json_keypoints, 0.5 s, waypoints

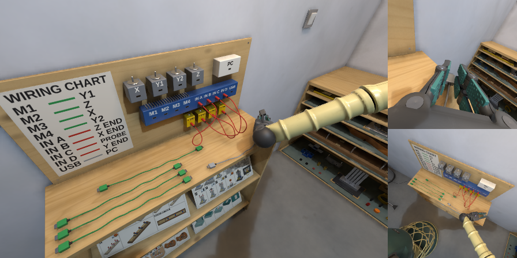R 680 -594 855, 57 -77 -30, -80 -60 1, 19. Camera 278 96 1387, 64 -42 -64, -55 -84 1
{"arm": {"points": [611.7, -501.9, 890.2, 695.5, -582.5, 854.6, 664.3, -605.6, 854.8]}}

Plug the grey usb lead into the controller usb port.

{"arm": {"points": [587.8, -497.1, 1011.1, 697.8, -529.9, 974.7, 690.5, -548.5, 974.9]}}
